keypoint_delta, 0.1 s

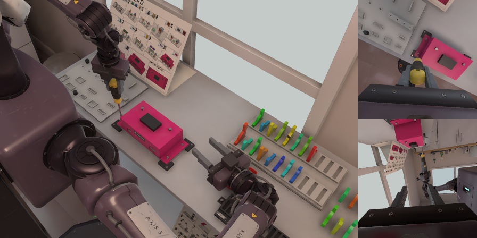R 69 801 553, -62 6 78, -78 -4 -62, 50. L -214 841 821, -1 100 0, 94 1 -34, 31. Base. Camera 1038, 0 77 63, 100 0 0

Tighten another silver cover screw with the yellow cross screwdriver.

R500500500 L501500499472499520528500480 B500500500
